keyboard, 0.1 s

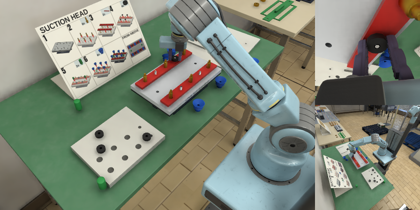R 85 663 880, -1 100 0, -100 -1 7, 27. Base. Camera 769, 0 73 68, 100 0 0

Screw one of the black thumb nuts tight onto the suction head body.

> z14
